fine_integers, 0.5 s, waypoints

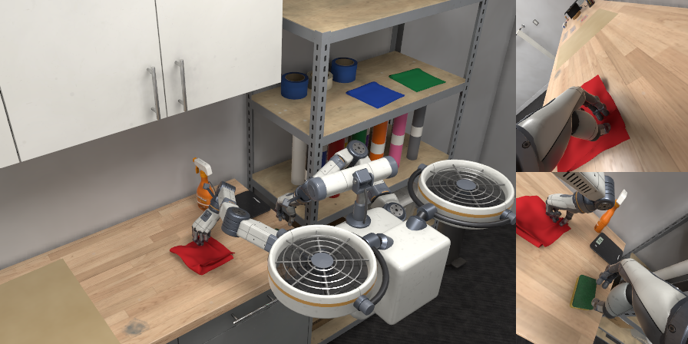R 344 52 1040, 1 0 -100, 100 8 1, 27, tips 15 26 124, 24 68 125, 6 68 125, -10 41 66, -21 39 60. L 542 297 927, 1 0 -100, 7 -100 0, 10, tips 14 -33 125, 24 -60 126, 6 -58 126, -10 -40 66, -21 -39 59. Camera -921 1076 2326, 68 -48 -55, -58 -81 0
34367,5168,104017,21205,23084,26,2703,1490,2582,12424,2364,6808,12516,633,6762,12514,-975,4052,6589,-2135,3916,5952,54152,29724,92708,-31394,-1097,-131,1025,1433,-3341,12509,2367,-5959,12579,641,-5772,12575,-1016,-3983,6581,-2109,-3931,5932

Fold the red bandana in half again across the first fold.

34412,5178,104003,21208,23086,18,2694,1516,2545,12368,2362,6812,12514,672,6843,12474,-975,4052,6528,-2116,3916,5954,54140,29690,92528,-31419,-1071,-68,0,1501,-4262,12431,2376,-4969,12481,656,-4792,12511,-1023,-3971,6578,-2154,-3933,5935
